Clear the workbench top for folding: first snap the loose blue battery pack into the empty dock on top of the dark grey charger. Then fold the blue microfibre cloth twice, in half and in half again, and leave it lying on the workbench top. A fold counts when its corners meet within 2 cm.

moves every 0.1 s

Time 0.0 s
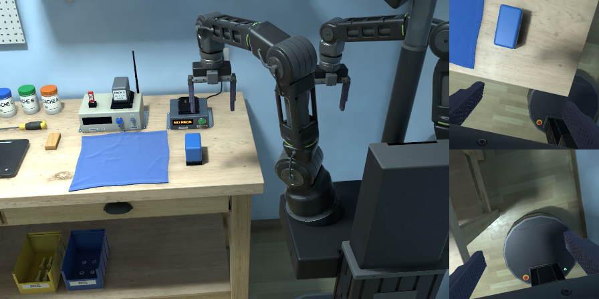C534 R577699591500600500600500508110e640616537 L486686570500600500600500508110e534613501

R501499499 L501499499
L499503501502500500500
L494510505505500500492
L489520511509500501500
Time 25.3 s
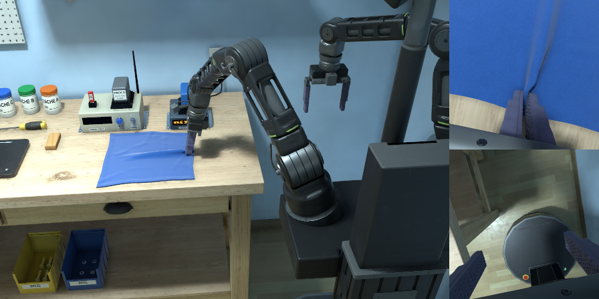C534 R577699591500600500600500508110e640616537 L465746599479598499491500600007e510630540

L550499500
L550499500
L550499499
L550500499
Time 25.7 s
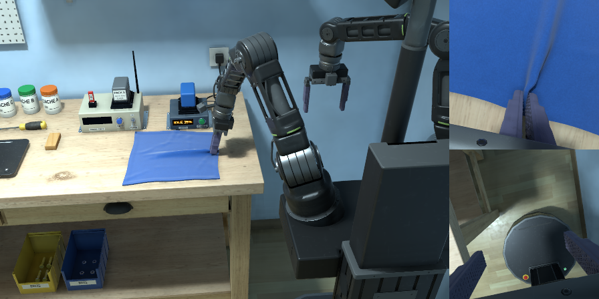C534 R577699591500600500600500508110e640616537 L487746600479598499491500600007e517625538

L549499500e509496498
L545499500
L540499499
L530499499
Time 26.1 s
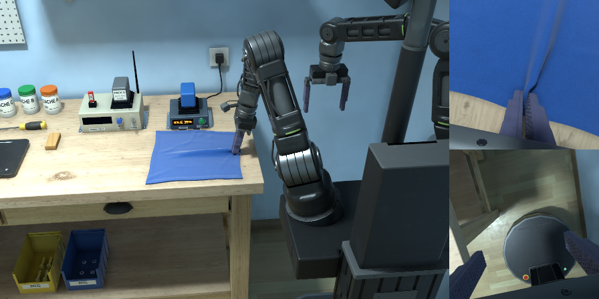C534 R577698591500600500600500508110e640616537 L506746600479598499491500600007e521623537

R501500499 L519500499
L511500499
L507499499
L504499500
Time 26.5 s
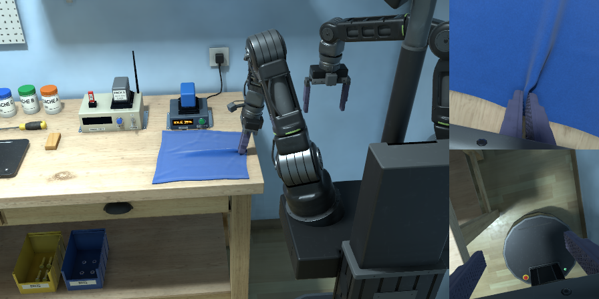C534 R577699591500600500600500508110e640616537 L510746600479598498491500600007e523623538

hold
hold
hold
hold
L500499499500500500533
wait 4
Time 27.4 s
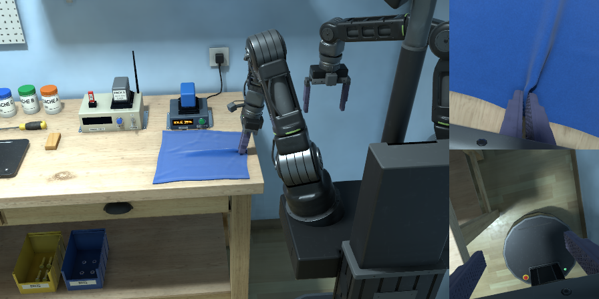C534 R577699591500600500600500508110e640616537 L510746600479598498491500600007e523623538

hold
hold
hold
hold
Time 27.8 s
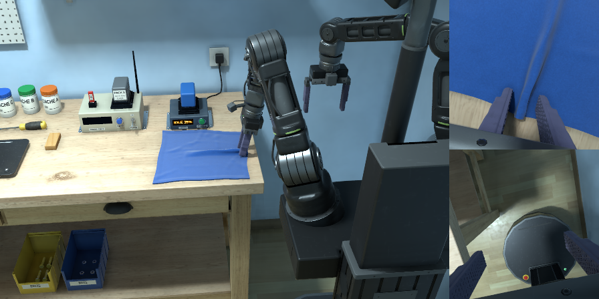C534 R577699591500600500600500508110e640616537 L510746600479598498491500600039e523623538

hold
hold
hold
R498501500501498501500 L501488499500500500504
R495503500501496502494 L498478499500500501506
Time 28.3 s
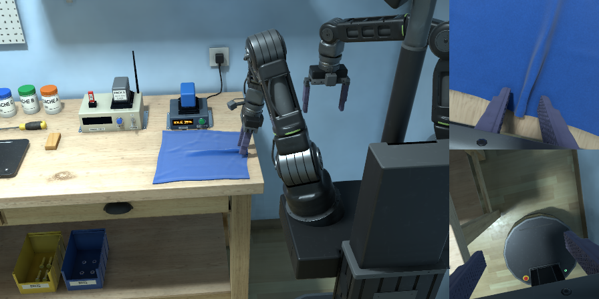C534 R576699592499600501599501511110e640616537 L510743600479598498491500600040e522622537

R490505500502493502500 L483476498500500504500
R485508502503490503488 L466480497500500507500
R480511504504487505500 L455488496499500507500
R477513504505485506487 L450495495499500507500
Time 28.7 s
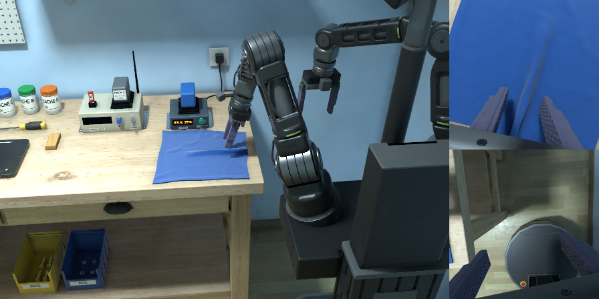C534 R568704593493600504596505527094e638616538 L494736599471596498491500600046e521621532

R476513504506484506500 L448498495500500508500
R476512503506483506494 L447498495500500508500
R476513503505483506500 L447498495499500508500
R476513504505484507494 L448499496500500508500
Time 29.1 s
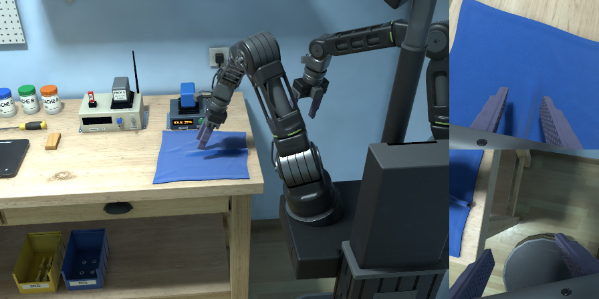C534 R557710595483598509585510552082e635618541 L470735597460592496491500600046e518623533

R476512503505484507500 L449499496500500508500
R476512503505484506494 L449499495500500508500
R476513503505484506500 L452503496500500507500
R476513503505484507494 L458506497500500506500
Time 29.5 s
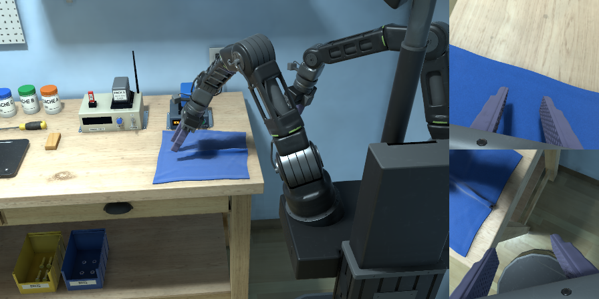C534 R546716596471595510568513572070e632620545 L448737595451587496491500600046e515626538

R476512503505484507500 L471506497500501505500
R477512503505484506494 L483504498500501504500
R476512502505484506500 L493502499
R476512502505484507493
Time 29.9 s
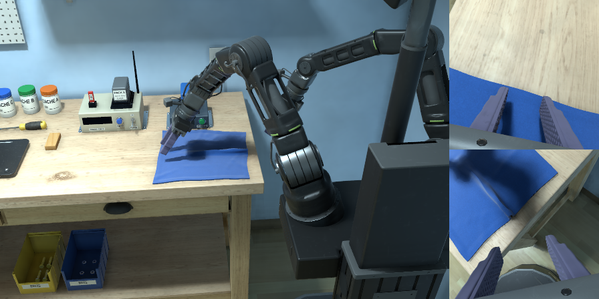C534 R534722598461591508547512587058e629624552 L440739594447585496492500600046e513629541

R476512502505484507500 L501499499
R476512502506484506493
R476513502506484506500
R476514502505484506500
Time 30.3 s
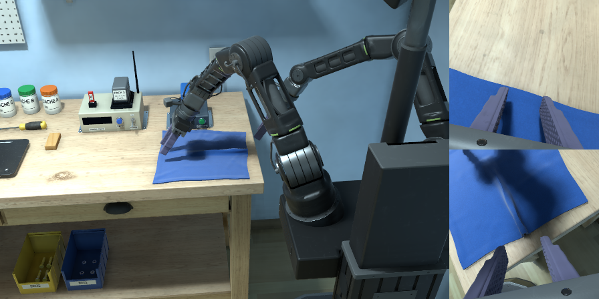C534 R523728599451587504523508597048e625630560 L440739594447585496492500600046e513629541

R477515502505484506500
R477516502505484507500
R478516501504485506500
R481515502504487505503
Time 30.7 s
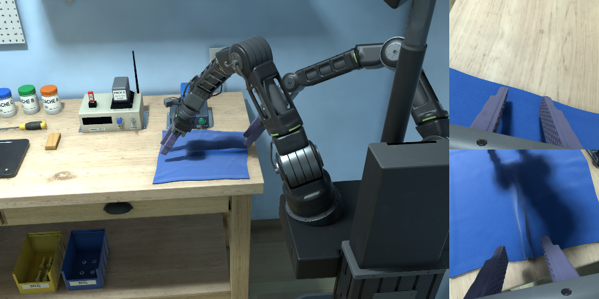C534 R513735600444583497498502600048e622641570 L441739594447585496492500600046e513629541

R487511501503491504500
R492507500502495503500
R497503499501498502495
hold
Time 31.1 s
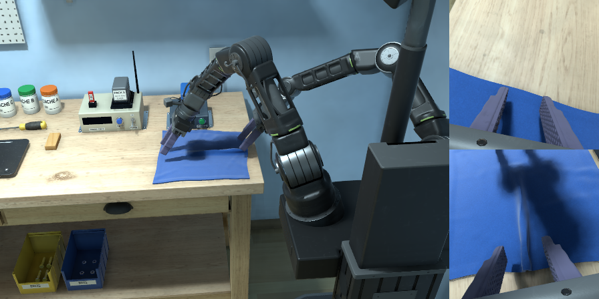C534 R509739600441581495491500600051e621647575 L441739594447585496492500600046e513629541

R502499499500500500500
hold
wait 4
R502498498
hold
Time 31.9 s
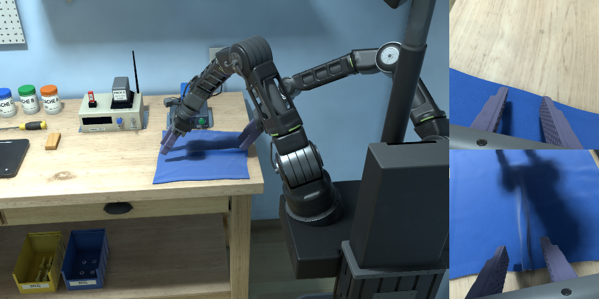C534 R510738600441581495491500600046e621647574 L440739594447585496492500600046e513629541

hold
hold
R501504499500502500496 L498503504500502500500
R501509499500504500492 L496508509500504500500
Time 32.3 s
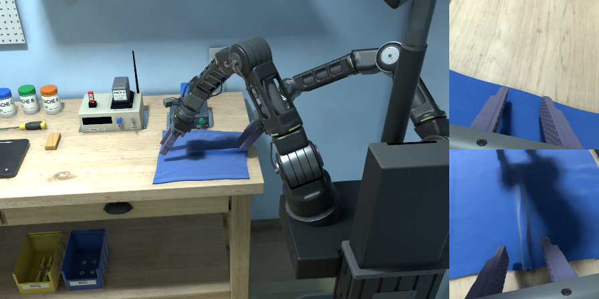C534 R510739600441581496493500600046e621647574 L440739595447585497493500600046e513629542

R501513498500505500500 L495512511500505500500
R501514498500505500500 L495513510500505500500
R501513499500503500500 L498513506
R501510499 L500510502
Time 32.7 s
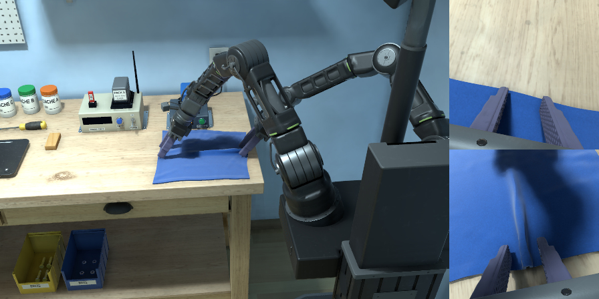C534 R510746600441581499499500600038e618647574 L438746600447585499499501600046e512633547

R501505499
L502501499
hold
R502501499500500499490 L501501499500500500490
R501501499500500500490 L501501499500500500490
R501501499500500500490 L501501499500500500490
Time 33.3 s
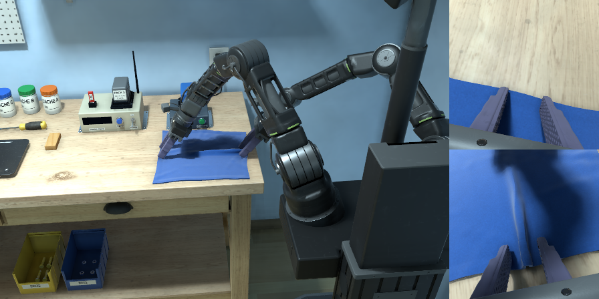C534 R510746600441581500499500600038e618648574 L438746600447585499499500600046e512634548

hold
R501501499500500499490 L501501499500500500490
R501501499500500500490 L502501498500500500490
R501501499500500500490 L502501498500500500490
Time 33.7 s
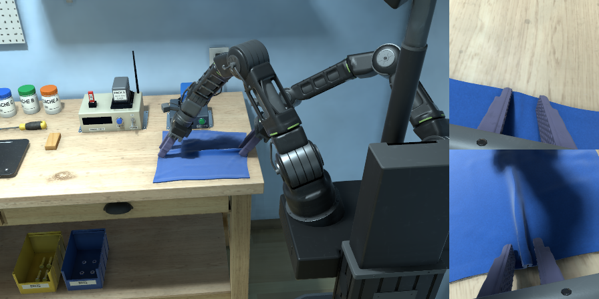C534 R510746600441581500499500600028e618648574 L438746600447585500499500600036e512634548

R502501499500500500490 L502501498500500500490
R502501499500500499491 L501501499500500500490
R502501499500500499491 L501501499500500499490
R501501499500500500491 L501501499500500499490
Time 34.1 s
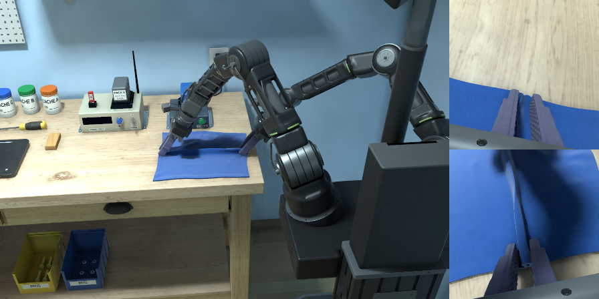C534 R510746600441581500500500600015e618648574 L438746600447585500499500600017e512634547

R501501499500500500493 L501501498500500500492
R502501499499500500495 L501501498500500500494
hold
R502501499500499499500 L501501499
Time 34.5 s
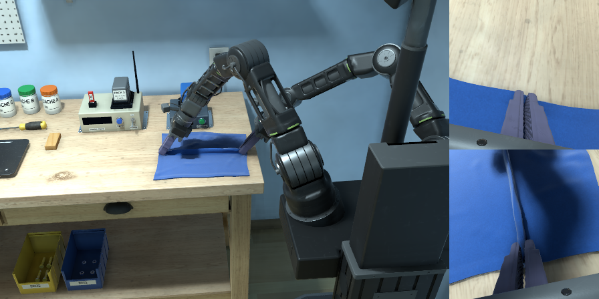C534 R510746600441580499500500600006e618648574 L438746600447585500499500600005e512634547

hold
hold
hold
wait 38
R503490501 L502490500500499500500
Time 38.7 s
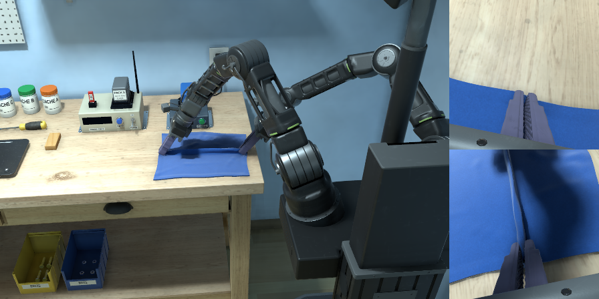C534 R510746600441581499499500600006e618648574 L438746600447585500499500600005e512634547

R504478505500499500500 L504478501
R506467509500497500500 L506466503500498500500
R508460513500496500500 L509460505500496500500
R510457518500496500500 L511456508500495500500
